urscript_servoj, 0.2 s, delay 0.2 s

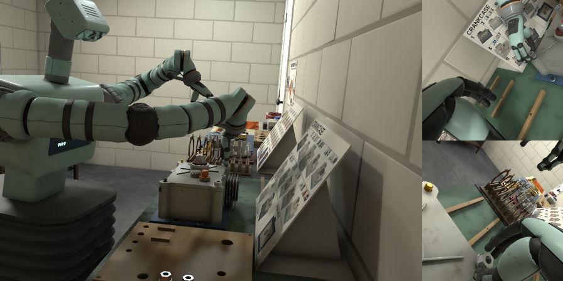R joints 100 4 -54 45 128 -92 -24, 497 192 982, 0 -1 -100, -34 94 -1, 25, tips 13 20 104, 18 59 106, 4 57 105. L joints -32 93 71 129 125 -90 54, 365 361 1093, 0 0 -100, -98 19 -1, 66, tips 13 0 105, 20 -79 106, 5 -78 105. Torso joints 202. Camera 741 -872 1241, -26 95 -18, 96 28 6
servoj([1.7459, 0.0614, -0.9440, 0.7875, 2.2402, -1.5997, -0.4241]) # right
rq_move(175) # right
set_thumb([0.013, 0.020, 0.104]) # right
set_index([0.018, 0.059, 0.106]) # right
set_middle([0.004, 0.057, 0.105]) # right
servoj([-0.5538, 1.6281, 1.2453, 2.2551, 2.1847, -1.5720, 0.9386]) # left
rq_move(46) # left
set_thumb([0.013, 0.000, 0.105]) # left
set_index([0.020, -0.079, 0.106]) # left
set_middle([0.005, -0.078, 0.105]) # left
set_torso([0.202])

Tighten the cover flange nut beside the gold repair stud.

rq_move(255) # right
set_thumb([0.013, 0.028, 0.105]) # right
set_index([0.018, 0.049, 0.106]) # right
set_middle([0.004, 0.049, 0.105]) # right
rq_move(45) # left
set_middle([0.006, -0.079, 0.105]) # left
